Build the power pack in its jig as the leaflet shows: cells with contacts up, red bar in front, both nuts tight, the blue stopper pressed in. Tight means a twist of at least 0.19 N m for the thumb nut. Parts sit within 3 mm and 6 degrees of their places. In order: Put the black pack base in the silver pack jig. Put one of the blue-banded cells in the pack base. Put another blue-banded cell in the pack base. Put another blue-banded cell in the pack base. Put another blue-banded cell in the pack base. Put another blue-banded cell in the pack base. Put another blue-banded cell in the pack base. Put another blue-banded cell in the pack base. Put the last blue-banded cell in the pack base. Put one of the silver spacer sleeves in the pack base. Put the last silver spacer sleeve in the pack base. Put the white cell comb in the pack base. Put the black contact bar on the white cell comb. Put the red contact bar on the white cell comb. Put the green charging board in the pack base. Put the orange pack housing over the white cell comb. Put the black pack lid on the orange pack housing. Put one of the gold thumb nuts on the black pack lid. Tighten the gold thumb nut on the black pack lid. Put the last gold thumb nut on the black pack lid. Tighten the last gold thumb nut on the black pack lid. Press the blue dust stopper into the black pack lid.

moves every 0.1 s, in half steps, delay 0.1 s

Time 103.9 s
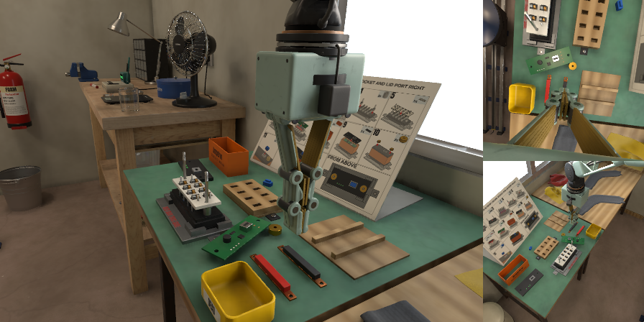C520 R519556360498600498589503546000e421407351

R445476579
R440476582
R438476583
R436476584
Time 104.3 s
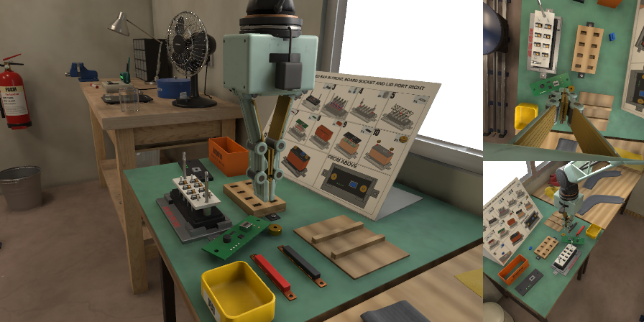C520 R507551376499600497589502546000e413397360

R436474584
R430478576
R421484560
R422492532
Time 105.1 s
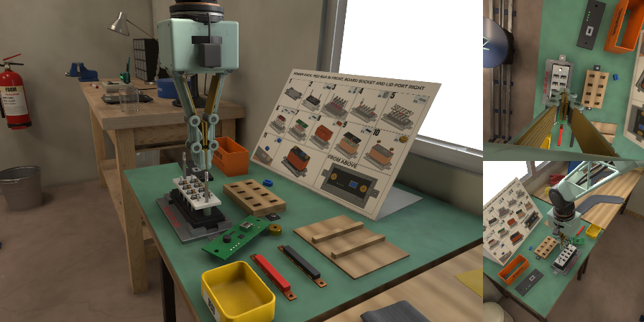C520 R480547396499600498589502546000e397379373

R497520499
hold
hold
R500500500
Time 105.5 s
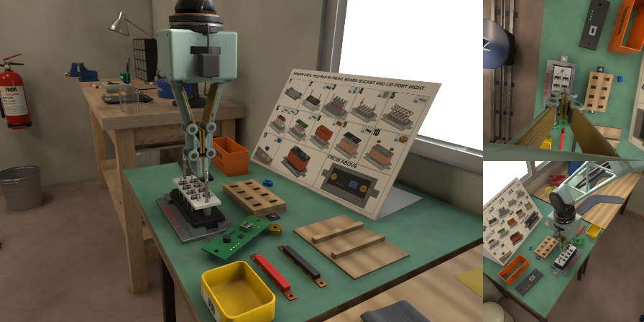C520 R479550396498600498589503546000e399381374

hold
hold
hold
R511488492500500500521
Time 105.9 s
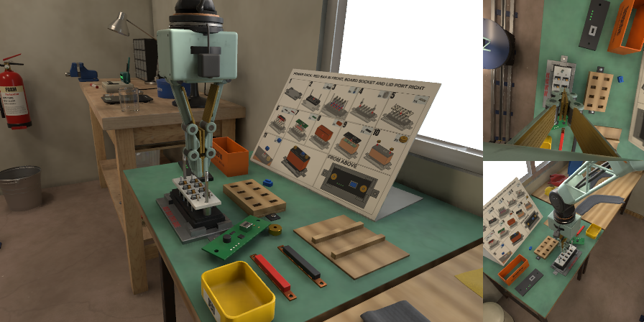C520 R479550396497600498589503546000e399381374

R526478486
R551480484
R574494481
R584510466
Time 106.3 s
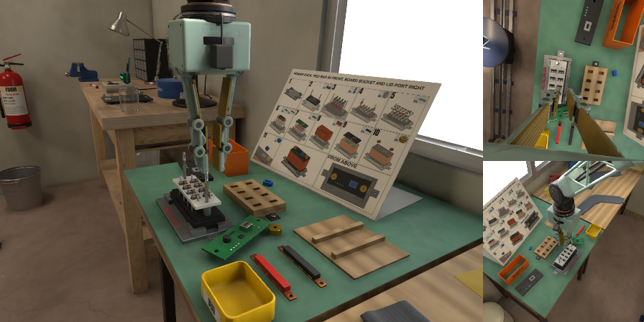C520 R487546393497600498589503546021e400382372

R584516449
R576522430
R569526418
R563528414
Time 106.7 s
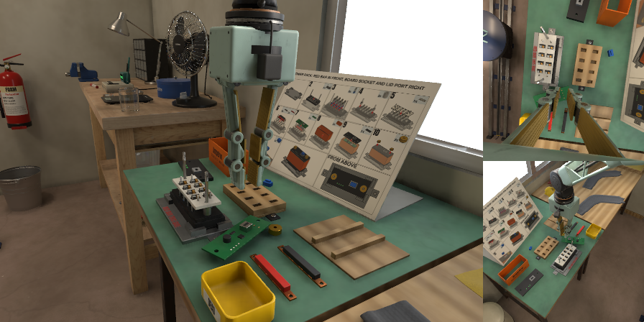C520 R503550381496600498589505546021e410393366

R560528418
R560526421
R558522422
R546524437
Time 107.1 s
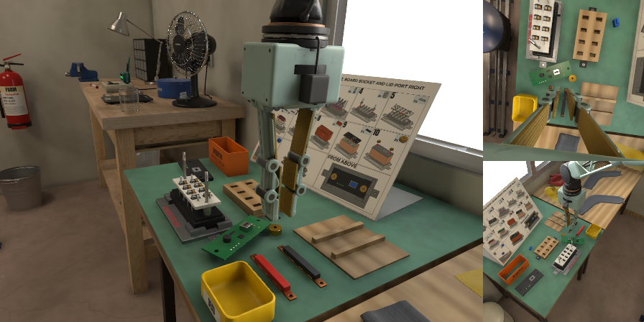C520 R516555364496600498589505546021e418404355

R534526457
R519530476
R509532486
R502536495
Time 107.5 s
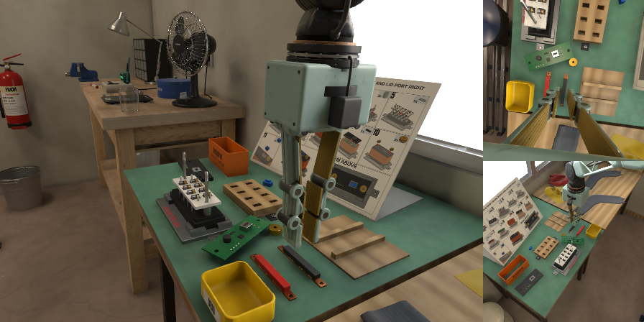C520 R522561355496600499589504546021e423412349

R500536500
R501532502
R501528502
R500518500
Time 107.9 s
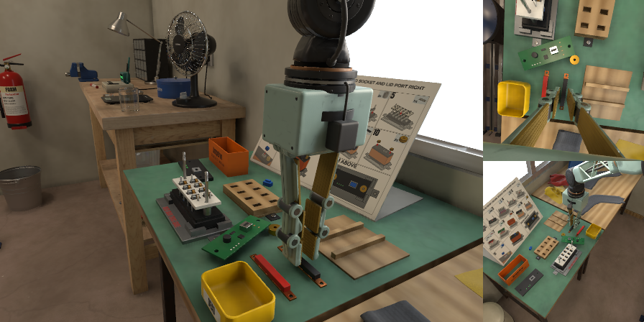C520 R523568355497600498589504546021e425416349

hold
hold
hold
hold
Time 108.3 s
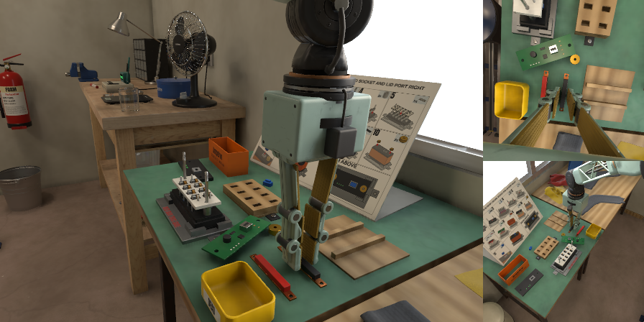C520 R523569355497600498589503546021e426417349

R500500500500500500479
hold
hold
hold
hold
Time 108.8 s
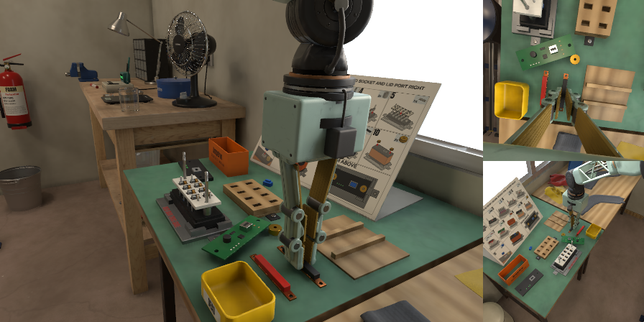C520 R523569355497600498589503546011e426417349

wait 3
R500484500
R499466498
R500450500
R499450503
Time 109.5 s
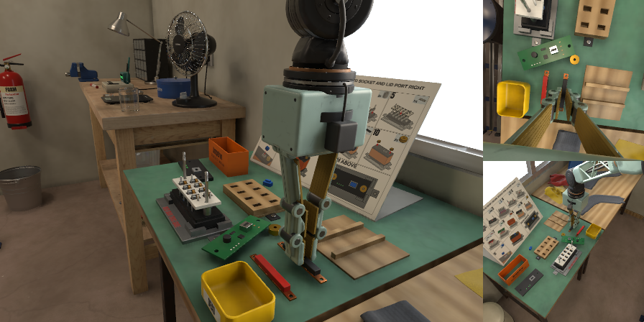C520 R523566355498600498589503546010e425415349

R487454518
R474462536
R460472557
R449480570
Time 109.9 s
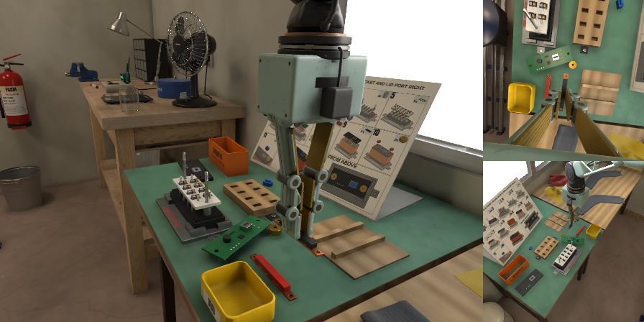C520 R520557359498600498589502546010e421407351

R444484578
R442482578
R441480581
R440482582
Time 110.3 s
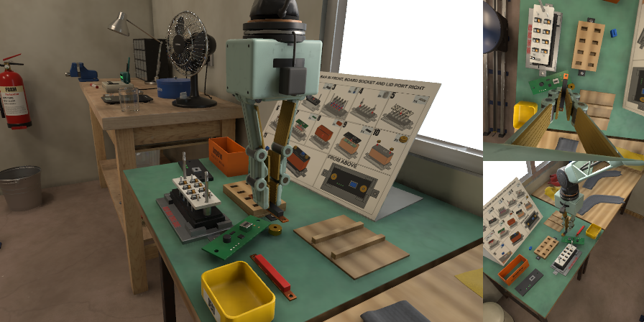C520 R509553375499600497589502546010e414397361

R442482583
R442482578
R434482563
R427486541
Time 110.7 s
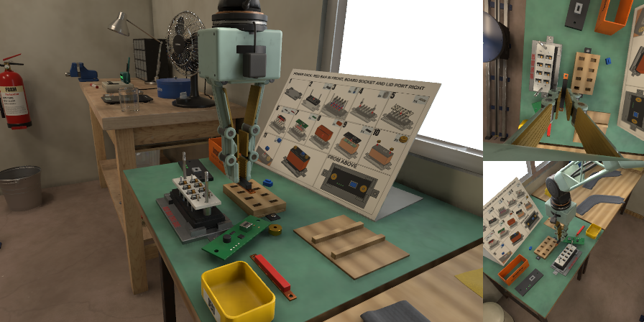C520 R496549392499600497589503546010e406389371

R431492514
R439500492
R458508486
R477514492
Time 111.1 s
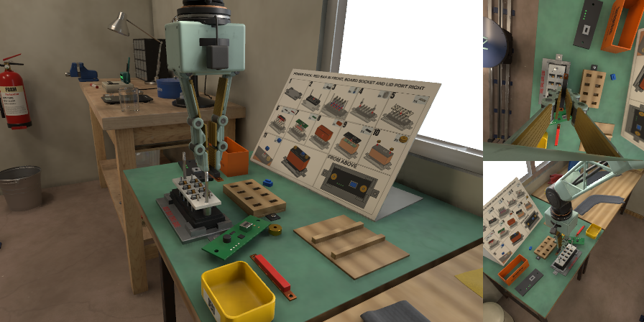C520 R482547397499600497589502546010e398381374

R494520497
R499520498
R502512499
R500504500
